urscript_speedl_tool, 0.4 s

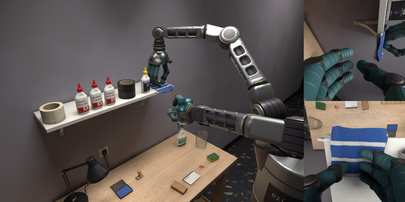R 52 502 1422, 1 100 -1, -75 0 -66, 28, tips 0 -29 231, 37 27 234, 0 27 235, -37 27 234. L 151 595 1182, -27 34 90, -9 -94 33, 8, tips 0 21 232, 37 -15 235, 0 -15 235, -37 -15 235. Camera 2103, 0 42 91, 100 1 0

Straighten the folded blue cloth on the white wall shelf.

speedl(in_tool([-0.035, 0.002, 0.001, 0.00, 0.00, 0.00]), a=5) # right
rq_move(217) # right
set_thumb([0.000, 0.001, 0.002]) # right
set_index([0.000, 0.000, 0.000]) # right
set_middle([0.000, 0.000, 0.000]) # right
set_ring([0.000, 0.000, 0.000]) # right
speedl(in_tool([0.000, 0.000, 0.001, 0.00, 0.00, 0.00]), a=5) # left
rq_move(246) # left
set_thumb([0.000, 0.000, 0.000]) # left
set_index([0.000, 0.000, 0.000]) # left
set_middle([0.000, 0.000, 0.000]) # left
set_ring([0.000, 0.000, 0.000]) # left
